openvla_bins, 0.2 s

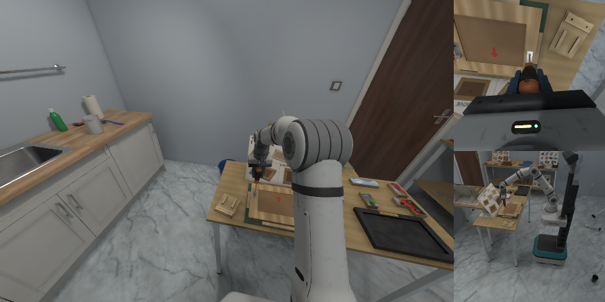R 160 126 787, 1 83 56, -100 1 1, 33. Base. Camera 1531, 0 -83 -55

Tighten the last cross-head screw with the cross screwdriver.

128 128 128 128 74 92 1 128 128 128
